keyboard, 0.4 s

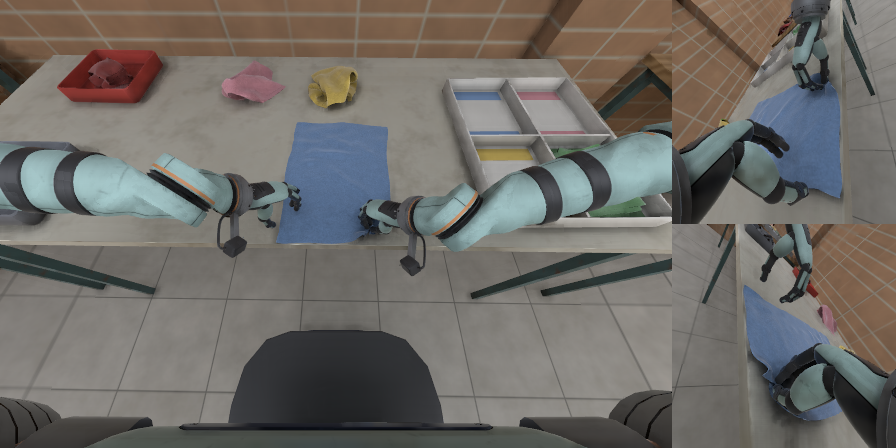R 78 436 213, -4 100 4, -71 -6 70, 1, tips 14 38 100, 17 51 103, 4 52 103. L -106 399 226, 3 100 3, -71 5 -71, 45, tips 12 -11 104, 18 -68 105, 3 -68 105. Base. Head 0 49. Camera 446, 0 89 46, 100 0 0

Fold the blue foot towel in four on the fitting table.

R> r2 x1 thumb 0 4 -2 index 0 -4 -1 middle 0 -2 -1 L> x1
